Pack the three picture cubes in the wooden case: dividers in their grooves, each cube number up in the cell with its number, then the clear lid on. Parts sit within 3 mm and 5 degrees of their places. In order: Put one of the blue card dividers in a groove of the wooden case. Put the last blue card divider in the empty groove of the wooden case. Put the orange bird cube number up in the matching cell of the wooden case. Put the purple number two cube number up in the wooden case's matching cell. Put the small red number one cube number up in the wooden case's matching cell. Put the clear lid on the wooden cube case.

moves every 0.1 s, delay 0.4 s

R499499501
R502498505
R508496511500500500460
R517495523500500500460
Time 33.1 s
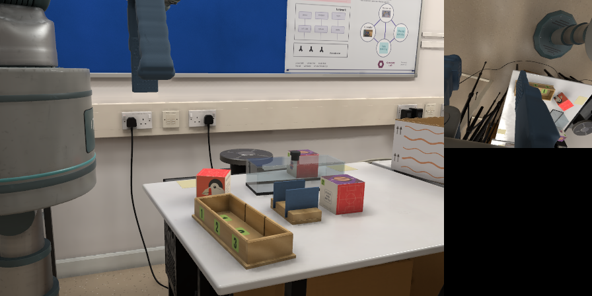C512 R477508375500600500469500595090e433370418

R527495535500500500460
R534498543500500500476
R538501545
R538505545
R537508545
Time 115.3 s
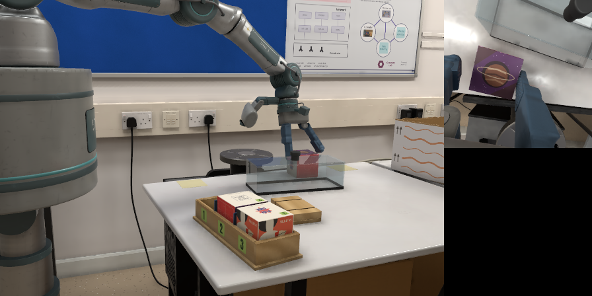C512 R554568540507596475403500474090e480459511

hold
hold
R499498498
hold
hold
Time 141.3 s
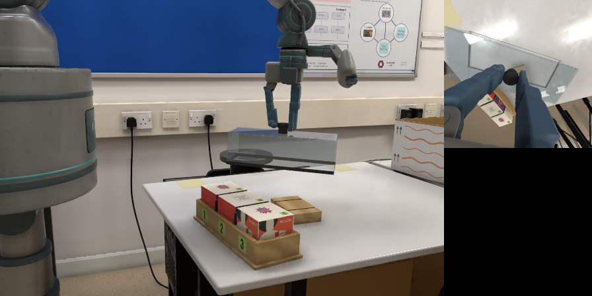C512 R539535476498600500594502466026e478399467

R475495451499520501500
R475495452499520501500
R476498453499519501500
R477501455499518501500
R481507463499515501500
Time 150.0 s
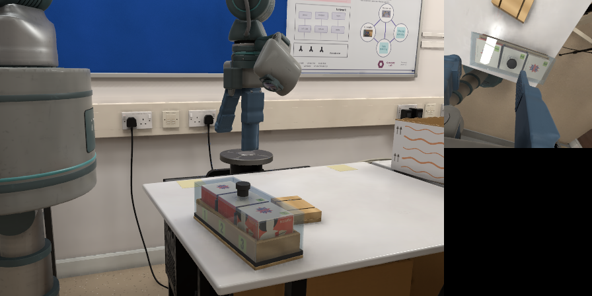C512 R513536424500600500547500412090e468389436

hold
hold
hold
hold
hold
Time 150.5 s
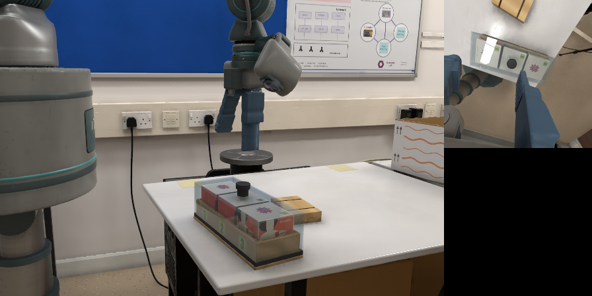C512 R513536424500600500547500412090e468389436

R499498501
hold
hold
hold
hold
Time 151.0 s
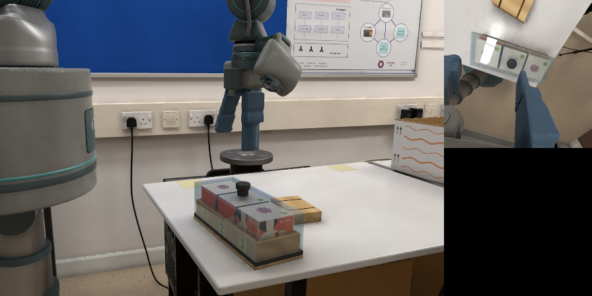C512 R513536424500600500547500412090e468389436

done
